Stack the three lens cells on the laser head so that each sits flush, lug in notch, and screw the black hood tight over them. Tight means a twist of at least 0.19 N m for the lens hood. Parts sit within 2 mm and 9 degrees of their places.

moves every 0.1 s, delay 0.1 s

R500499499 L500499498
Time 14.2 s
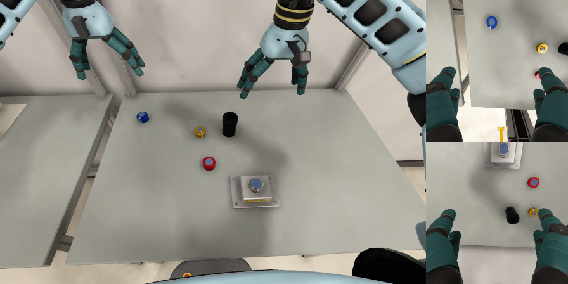C554 R532570339500600500401500490112t519434631i519566631m481566631r481434631e591547301 L438566352500600500599500510112t519566631i519434631m481434631r481566631e407542289

B501498494
B505492479
B509485461
L505500501 B512480447
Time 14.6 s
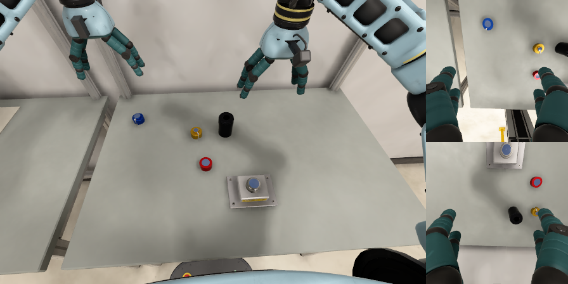C554 R538569339501600500400501493112t519434631i519566631m481566631r481434631e596547301 L444566355501600500600499507112t519566631i519434631m481434631r481566631e412542294

B512478442
B511480448
R499499496 B508485463
B504493482
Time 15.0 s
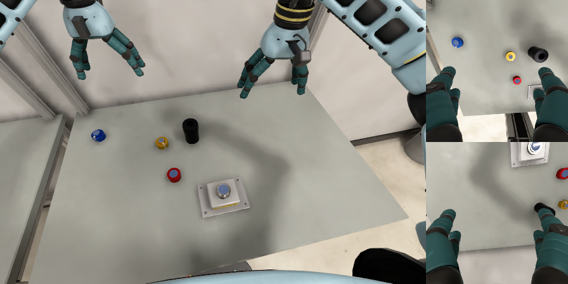C555 R537572335500600499400499491112t519434631i519566631m481566631r481434631e592549297 L443568348499600499600501510112t519566631i519434631m481434631r481566631e409543283

hold
hold
hold
hold
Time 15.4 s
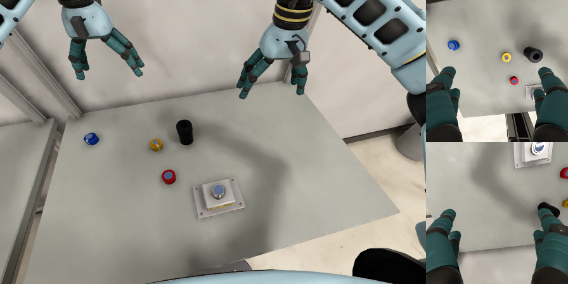C553 R532568340500600500401500489112t519434631i519566631m481566631r481434631e591545304 L438565352500600500599500511112t519566631i519434631m481434631r481566631e408540290

hold
hold
hold
hold
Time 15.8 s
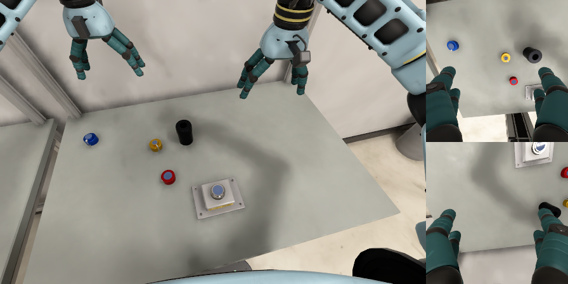C554 R533568341500600500401500489112t519434631i519566631m481566631r481434631e591545303 L439565352500600500599500511112t519566631i519434631m481434631r481566631e407540289

hold
hold
hold
R502499499 L497503498t500494500i500506500m500506500r500494500
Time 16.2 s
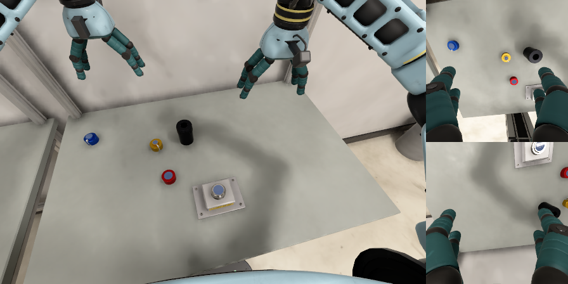C553 R533568341500600500401500489112t519434631i519566631m481566631r481434631e592545303 L439565353500600500599500511112t519566631i519434631m481434631r481566631e408540289

R504499499e503495498 L491509498t500488500i500512500m500512500r500488500e493501496
R509498499500499500500e508491494 L479522498t500488500i500512500m500512500r500488500e483501490
R515497499e513487491 L466536498t500489500i500511500m500511500r500489500e475500484
R520495499e516487489 L455548498t500489500i500511500m500511500r500489500e471505480
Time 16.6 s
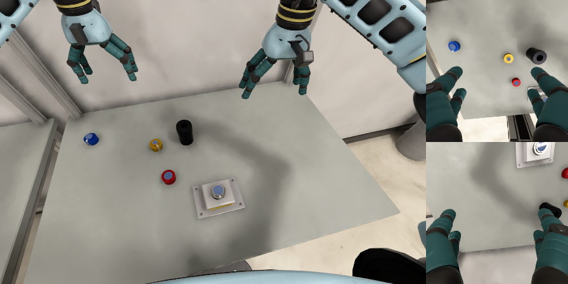C553 R535568341500600500401500489112t519434631i519566631m481566631r481434631e592544302 L435569352500600500599500511093t519554631i519445631m481445631r481555631e405541288

R523494499500499500500e517487487 L448555498t500489500i500511500m500511500r500489500
R524494499500498500500e516487487 L446558498t500489500i500511500m500511500r500489500
R525495499e516488486 L445559497t500489500i500511500m500511500r500489500
R525495499500498500500e515488486 L446559497t500494500i500511500m500511500r500489500
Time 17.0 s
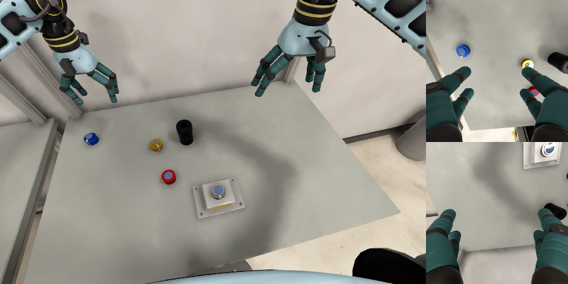C553 R542566341500600500401500487112t519434631i519566631m481566631r481434631e598540298 L418587352500600499599500511067t519541631i519457631m481457631r481543631e396544281

R525496499e514489486 L446559497t500495500i500504500m500504500r500496500
R524498499500498500500e513490486 L448558498t500496500i500505500m500505500r500495500
R523501499 L451555498t500495499i500506499m500506499r500494499
R517505500 L461548498t500486497i500523495m500523495r500477495
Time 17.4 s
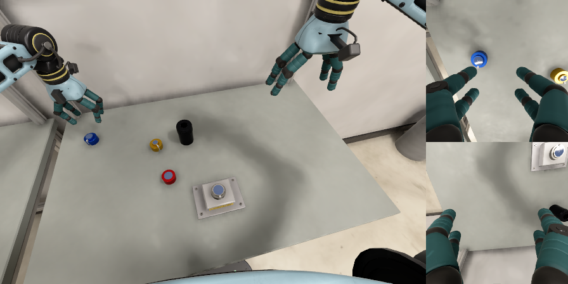C553 R551566341500600500401500485112t519434631i519566631m481566631r481434631e604536293 L400607352501600499599500511053t519534631i519465631m481465631r481535631e390551276

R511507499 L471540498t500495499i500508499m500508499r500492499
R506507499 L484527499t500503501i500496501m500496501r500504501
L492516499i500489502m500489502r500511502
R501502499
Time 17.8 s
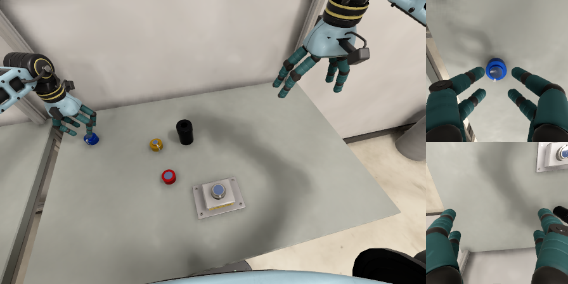C553 R554568341500600500401500485112t519434631i519566631m481566631r481434631e607536291 L391620351500600499599500511041t519529631i519473631m481473631r481527631e390556275

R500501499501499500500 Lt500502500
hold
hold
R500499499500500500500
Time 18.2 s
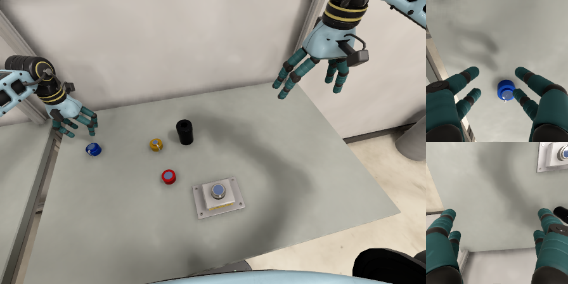C553 R554568341500600500401500484112t519434631i519566631m481566631r481434631e607536291 L390621351500600500599500511049t519533631i519467631m481467631r481533631e390557275

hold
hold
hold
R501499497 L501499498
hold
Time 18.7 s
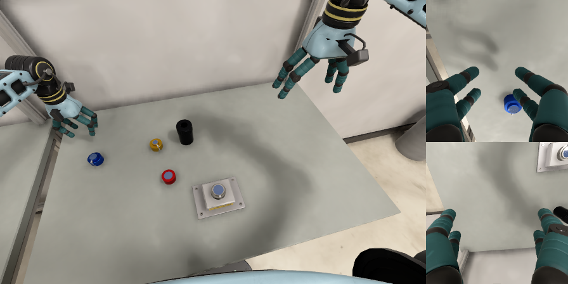C553 R554568341500600500401500484112t519434631i519566631m481566631r481434631e607536291 L390621352500600500599500511049t519533631i519467631m481467631r481533631e390557275

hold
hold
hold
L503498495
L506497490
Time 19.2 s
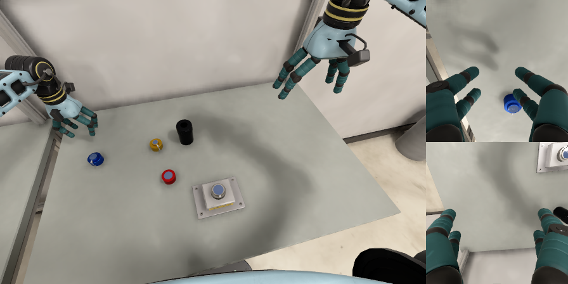C553 R554568341500600500401500484112t519434631i519566631m481566631r481434631e607536290 L390621351500600500599500511049t519533631i519467631m481467631r481533631e390557275

L512495478
L518494466
L523493456
L525493453
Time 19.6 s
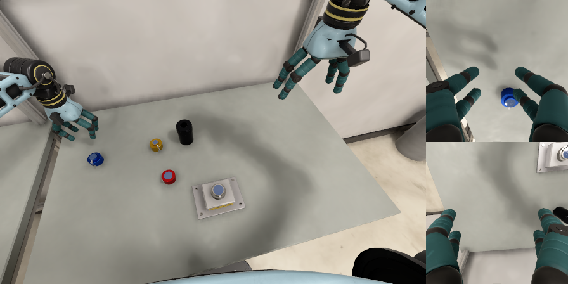C554 R554568341500600500401500484112t519434631i519566631m481566631r481434631e607536290 L394620346499600500599501511049t519533631i519467631m481467631r481533631e386556269

L523498458500500499500
L518504468
L511507480
L505507490
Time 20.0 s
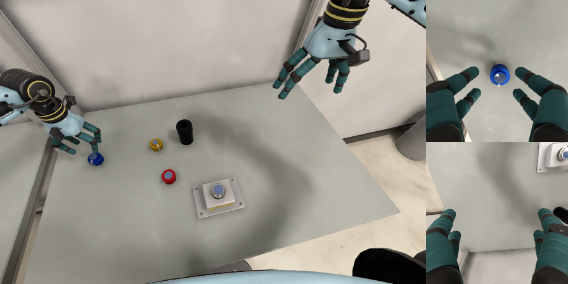C553 R554568341500600500401500484112t519434631i519566631m481566631r481434631e607537291 L402619332499600501599500511049t519533631i519467631m481467631r481533631e379556258

L502504496
hold
hold
hold
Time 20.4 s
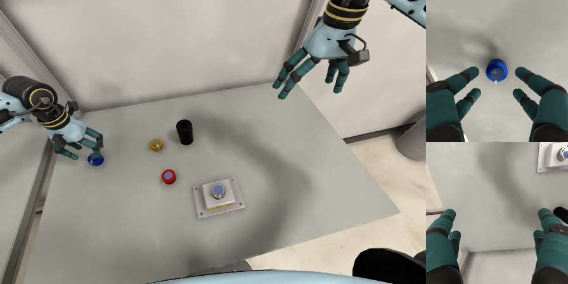C553 R554568341500600500401500484112t519434631i519566631m481566631r481434631e607536291 L403621330500600500599500511049t519533631i519467631m481467631r481533631e379556257

L500506499t500498500i500504500m500504500r500496500
L500513500t500492499i500512498m500512498r500488498
L500524500499500500500t500497499i500505499m500505499r500495499
L500529500t500499500i500499500m500499500r500501500
L500526499t500502501
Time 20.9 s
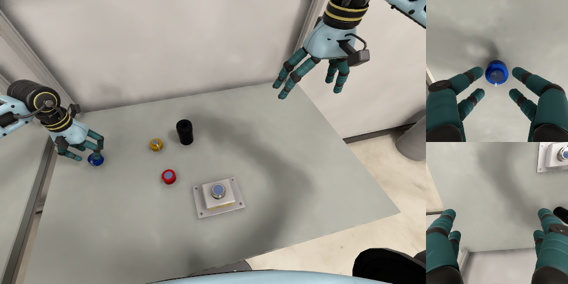C553 R554568341500600500401500484112t519434631i519566631m481566631r481434631e607536291 L402626331500600500599500511038t519528630i519474630m481474630r481526630e380558259

L500518499
hold
hold
hold
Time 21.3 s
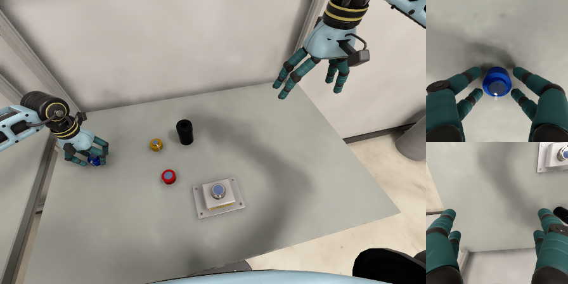C553 R554568341500600500401500484112t519434631i519566631m481566631r481434631e607536290 L402632330500600499599500511043t519530631i519470631m481470631r481530631e380559259

Lt500494500i500506500m500506500r500494500
Lt500487500i500512500m500512500r500488500
Li500512500m500512500r500488500
Lt500497499i500504499m500504499r500496499
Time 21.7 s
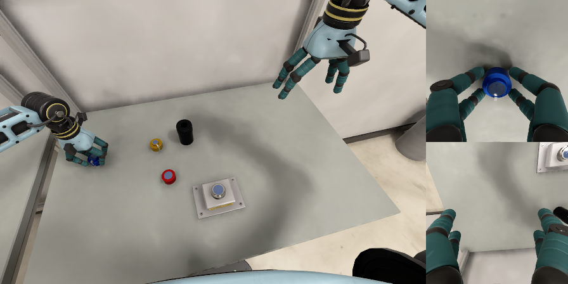C553 R554568341500600500401500484112t519434631i519566631m481566631r481434631e607536291 L402632331500600499599500511028t519521632i519477631m481477631r481523631e380559259

Lt500494498i500510497m500511497r500490497
Lt500488495i500518493m500520493r500481493
Lt500484494i500522491m500524490r500477491
hold
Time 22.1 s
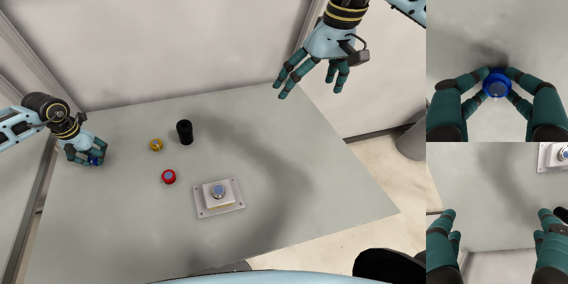C553 R554568341500600500401500484112t519434631i519566631m481566631r481434631e607536291 L402632330500600499599500511020t519518630i519482630m481481631r481519630e380559259

Lt499487495
Lt499488495
Lm500520491r500478490
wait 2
L501494498
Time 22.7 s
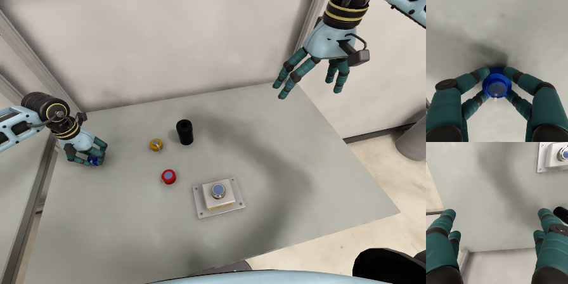C553 R554568341500600500401500484112t519434631i519566631m481566631r481434631e607536291 L402632330500600499599500511017t519516629i519482630m481483630r481518630e380559259

L503488498
L517480494
L535475489500499500500
L554477482500497500500
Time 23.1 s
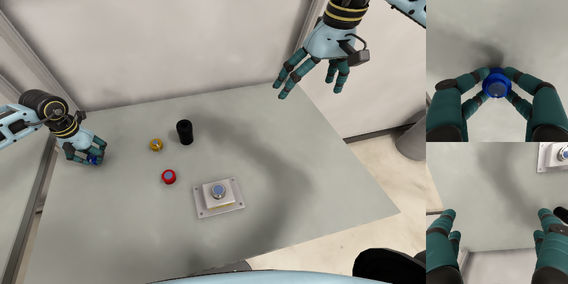C553 R554568341500600500401500484112t519434631i519566631m481566631r481434631e607536290 L404629330500600500599500511018t519516629i519482630m481482630r481518630e380559259

L566482479500496500500
L573488476500496500500
L575491476500496500500
L575492476500495500500
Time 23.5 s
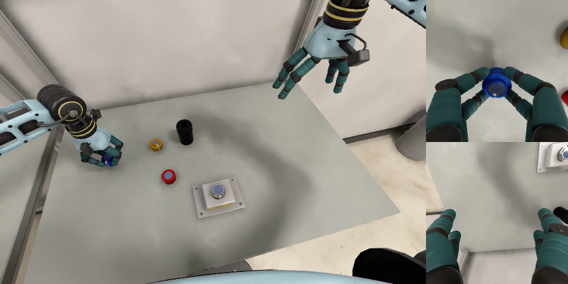C553 R554568341500600500401500484112t519434631i519566631m481566631r481434631e607536291 L423623324500600500599500514018t520516629i519482630m481482630r481518630e381558261

L575491475499495499500
L575489475499495499500e528506536
L575488475499495499500e533503539
L575486476500495499500t499489496i501520491m501521491r501479491
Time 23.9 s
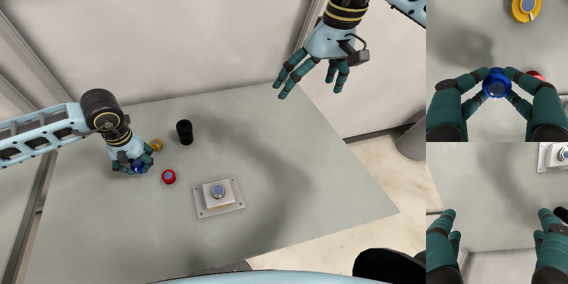C553 R554568341500600500401500484112t519434631i519566631m481566631r481434631e607536291 L448620317499600500598501520018t520516629i519482630m481482630r481518630e387561271

L574485476500495499500
L574483476500495499500
L573482476500496499500
L571483476500496500500
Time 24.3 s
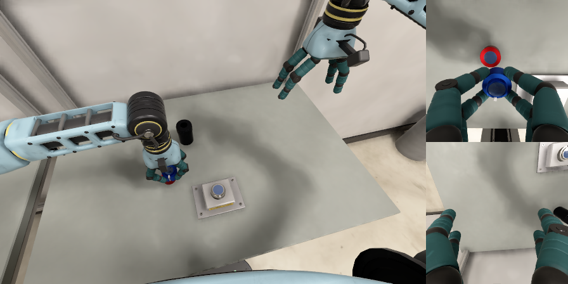C553 R554568341500600500401500484112t519434631i519566631m481566631r481434631e607536291 L473616309500600500597500526018t520517630i519482630m481482630r481518630e401562284

L567485477500496500500
L557491481500496499500
L544496485500497499500
L527500490
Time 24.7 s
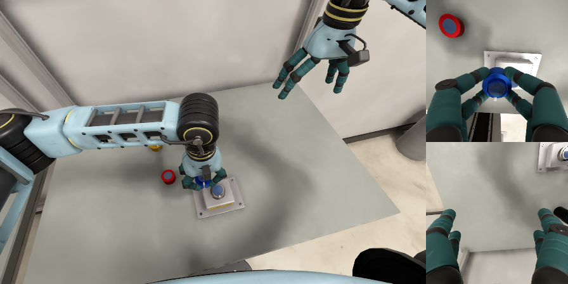C553 R554568341500600500401500484112t519434631i519566631m481566631r481434631e607536290 L496611302499600500595501530018t520517630i519482630m481482630r481518630e421562295

L514502494500499499500
L505502497
Li501520491m501521491r501479490
Li501520491m501521491r501479490
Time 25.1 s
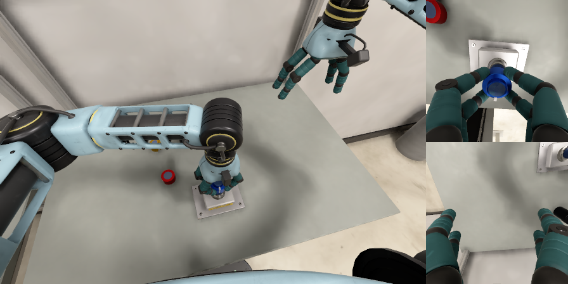C553 R554568341500600500401500484112t519434631i519566631m481566631r481434631e606536291 L503611300499600500595501532018t520517630i519482630m481482630r481518630e427562296

L499500499i501520491m501521491r501479490
Li501520491m501521491r501479490
Li501520491m501521491r501479490
Li501520491m501521491r501479490
Li501520491m501521491r501479490
L498500499i502520491m502521491r502479490
L497500499i502520491m502521491r502479490
Li502520491m502521491r502479490
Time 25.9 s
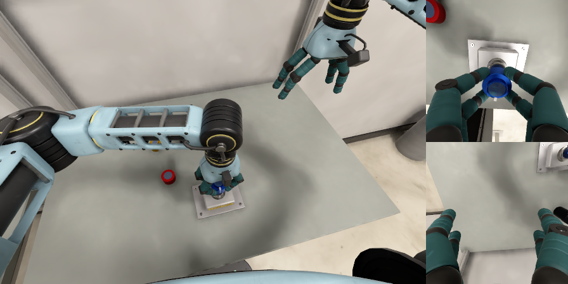C553 R554568341500600500401500484112t519434631i519566631m481566631r481434631e607537290 L503611300500600500595500532018t520517630i519482630m481482630r481518630e427562296

Li502520491m502521491r502479490
Li502520491m502521491r502479490
Li502520491m502521491r502479490
Lt498490497i502520491m502521491r502479491
L500502499500499500500i502520491m502521491r502479491
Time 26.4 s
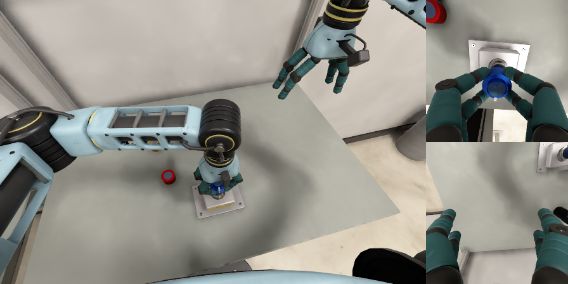C553 R554568341500600500401500484112t519434631i519566631m481566631r481434631e607537290 L503612300500600500595500532018t520517630i519482630m481482630r481518630e427562296

L500507499500497500500i502520491m502521491r502479490
L500513500500496500500t499489496i502520491m502521491r502479490
L500516500501496499500i502520491m502521491r502479490
L500515500i502520491m502521491r502478490
